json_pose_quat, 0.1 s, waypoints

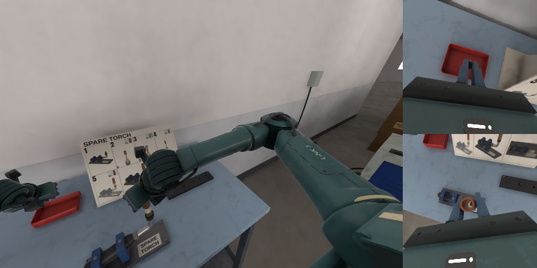R 429 24 222, 49 34 -81, 56 -83 -1, 26. L 673 386 102, 62 14 -77, 24 -97 1, 8. Base. Camera 114 -35 572, 82 -34 -46, -39 -92 0
{"right": {"position": [0.429, 0.024, 0.222], "rotation": [0.095, -0.908, -0.279, -0.297], "gripper": 0.026}, "left": {"position": [0.673, 0.386, 0.102], "rotation": [0.035, -0.933, -0.115, -0.338], "gripper": 0.008}, "base": [0.000, 0.000, 0.000]}

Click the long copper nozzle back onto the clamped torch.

{"right": {"position": [0.428, 0.024, 0.214], "rotation": [0.095, -0.910, -0.274, -0.297], "gripper": 0.000}, "left": {"position": [0.673, 0.387, 0.101], "rotation": [0.034, -0.933, -0.119, -0.337], "gripper": 0.006}, "base": [-0.001, 0.000, 0.000]}
